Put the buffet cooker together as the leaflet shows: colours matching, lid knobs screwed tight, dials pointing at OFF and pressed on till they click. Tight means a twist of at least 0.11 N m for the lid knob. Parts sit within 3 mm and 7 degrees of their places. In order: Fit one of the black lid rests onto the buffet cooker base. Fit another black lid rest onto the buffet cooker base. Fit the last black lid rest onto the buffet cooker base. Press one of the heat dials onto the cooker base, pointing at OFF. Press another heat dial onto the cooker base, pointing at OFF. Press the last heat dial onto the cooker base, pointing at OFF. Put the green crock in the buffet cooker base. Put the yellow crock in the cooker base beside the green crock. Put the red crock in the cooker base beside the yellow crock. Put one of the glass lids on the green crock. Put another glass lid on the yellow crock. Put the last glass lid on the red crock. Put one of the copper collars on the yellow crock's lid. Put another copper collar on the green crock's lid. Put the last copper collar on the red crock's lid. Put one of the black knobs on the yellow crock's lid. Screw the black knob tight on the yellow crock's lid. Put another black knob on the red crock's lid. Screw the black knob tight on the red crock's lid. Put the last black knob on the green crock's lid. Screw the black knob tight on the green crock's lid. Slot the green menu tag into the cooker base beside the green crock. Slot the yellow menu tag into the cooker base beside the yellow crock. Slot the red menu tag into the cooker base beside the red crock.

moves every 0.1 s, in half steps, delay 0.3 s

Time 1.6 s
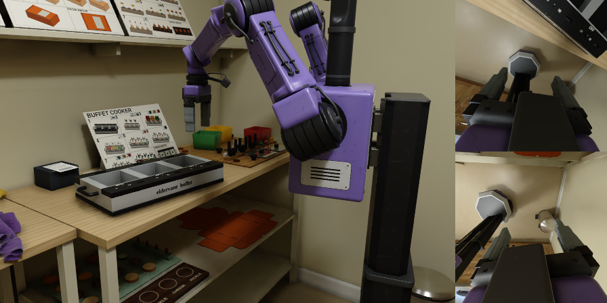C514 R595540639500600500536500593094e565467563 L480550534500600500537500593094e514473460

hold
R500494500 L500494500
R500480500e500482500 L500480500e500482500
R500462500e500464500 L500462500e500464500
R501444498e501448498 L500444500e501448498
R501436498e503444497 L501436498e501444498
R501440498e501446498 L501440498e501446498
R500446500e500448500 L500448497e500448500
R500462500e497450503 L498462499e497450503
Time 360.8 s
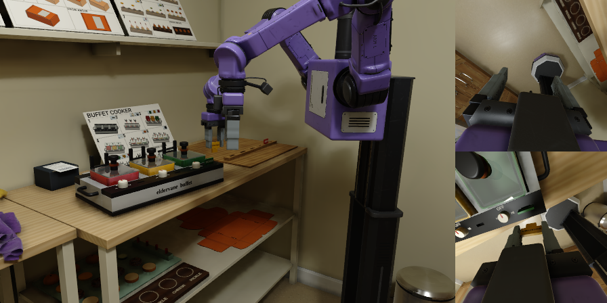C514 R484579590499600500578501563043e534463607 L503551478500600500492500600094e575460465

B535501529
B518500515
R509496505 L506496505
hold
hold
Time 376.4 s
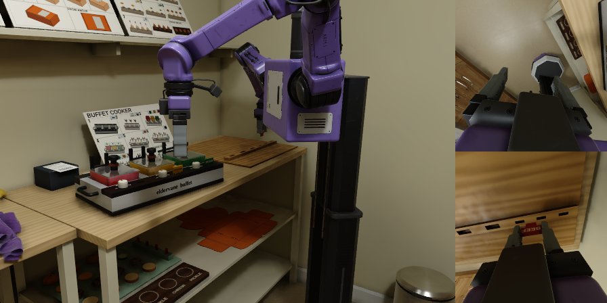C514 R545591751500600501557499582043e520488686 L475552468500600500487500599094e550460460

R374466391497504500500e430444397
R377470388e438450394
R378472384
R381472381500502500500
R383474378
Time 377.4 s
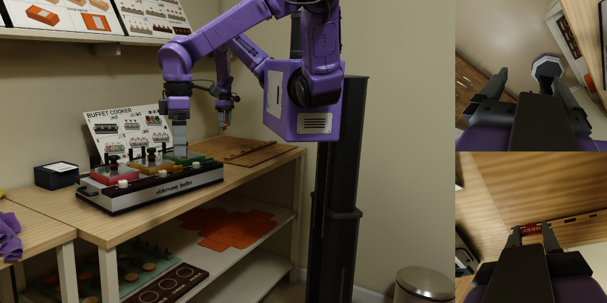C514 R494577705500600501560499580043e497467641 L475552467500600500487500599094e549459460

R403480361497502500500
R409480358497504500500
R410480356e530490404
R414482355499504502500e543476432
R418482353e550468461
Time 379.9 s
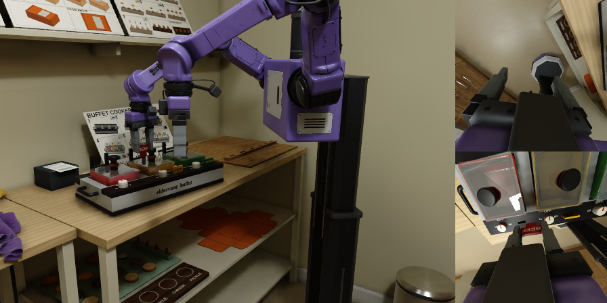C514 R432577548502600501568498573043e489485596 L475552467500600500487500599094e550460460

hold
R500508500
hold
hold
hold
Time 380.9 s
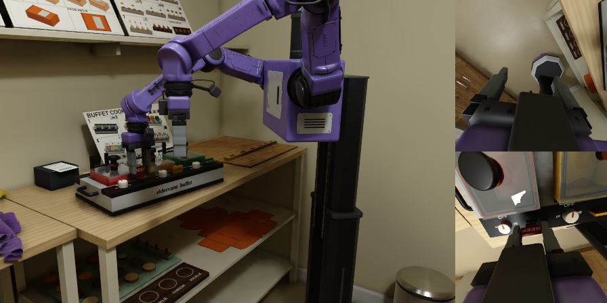C514 R432588541500600500569500573043e486496594 L475552467500600500487500599094e550460460

R502514501e489514509
R502514501e495510503
R502514501
R502514501
R502514501
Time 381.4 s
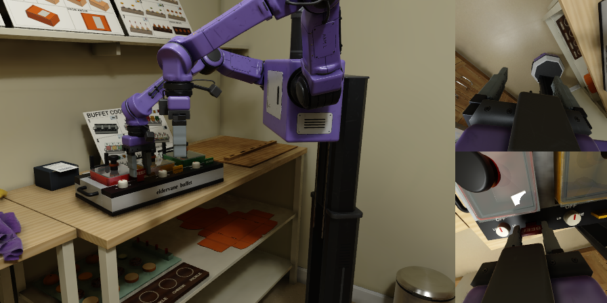C514 R432591542500600500569500573043e484498595 L475552467500600500487500599094e550460460

R500516500
R500516500
R500516500
R500512500
R500508500
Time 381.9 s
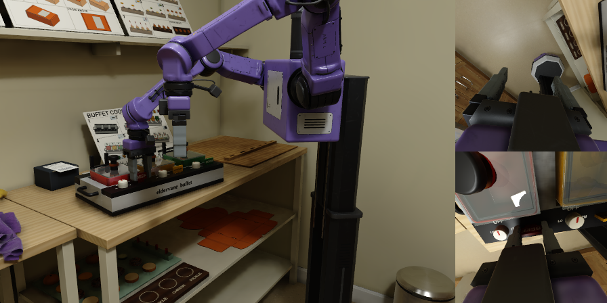C514 R432594542500600500569500573043e484500594 L475552467500600500487500599094e550460460

hold
hold
hold
R502502501501500498514
R500502500501500498510
hold
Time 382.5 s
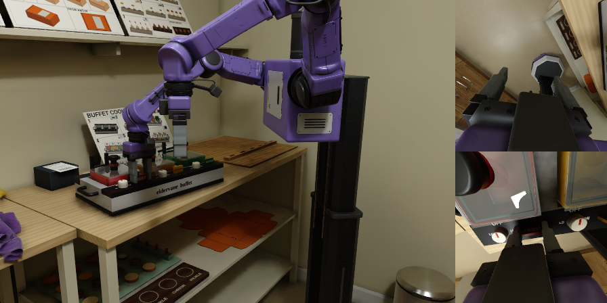C514 R432596542500600500569500573043e484501594 L475552467500600500487500599094e550460460

hold
hold
R502498501
hold
hold
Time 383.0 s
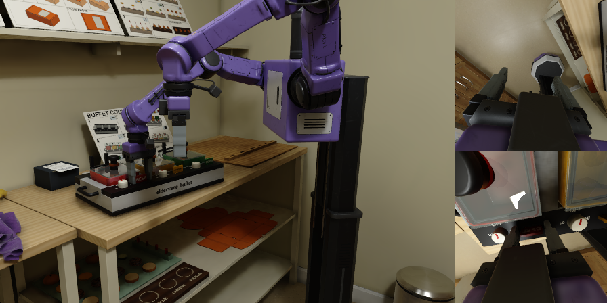C514 R432596542501600501568499573053e484502594 L475552467500600500487500599094e550460460

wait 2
R500484500
R500466500
R503442497
R509424492
R525406480
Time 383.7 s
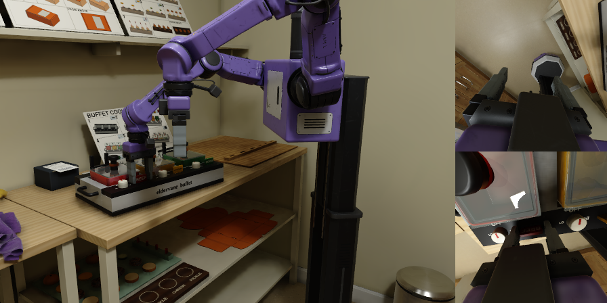C514 R432595542501600501568499573053e484500594 L475552467500600500487500599094e550460460

R540392463e530432499
R553390451e534434495
R559396448500500500497e531444495
R551416454500500500507e526458494
R539436465
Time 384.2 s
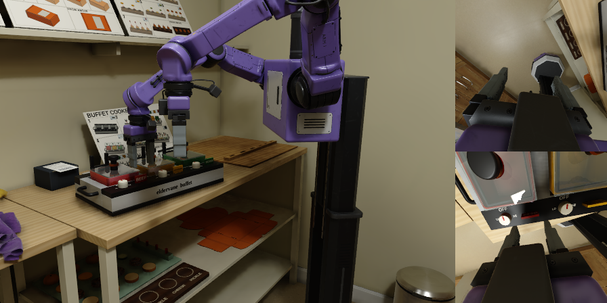C514 R436577538500600500569499573053e489487594 L475552468500600500487500599094e549460460

R523462480
hold
hold
hold
hold
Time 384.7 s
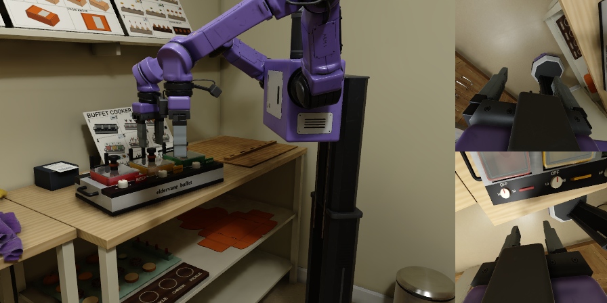C514 R445562530500600501569500573050e493481593 L475552467500600500487500599094e550460460

hold
hold
hold
hold
hold
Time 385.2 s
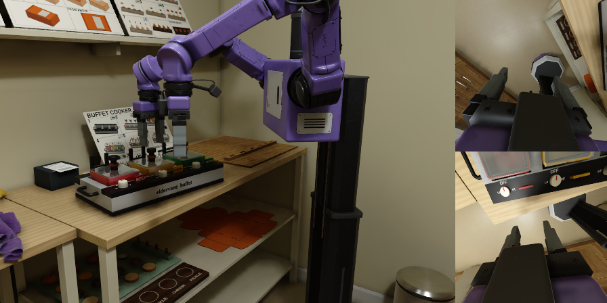C514 R445562530500600501569499573050e493481593 L475552467500600500487500599094e550460460

hold
hold
hold
hold
hold
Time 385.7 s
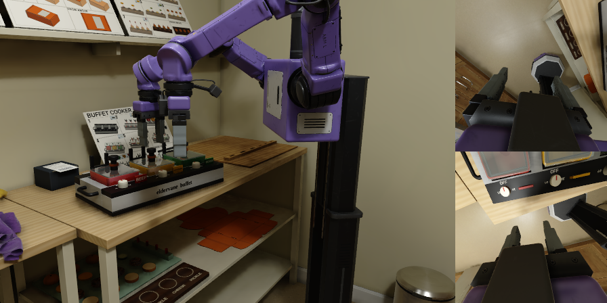C514 R445562530500600501569499573050e493481593 L475552467500600500487500599094e550460460

done
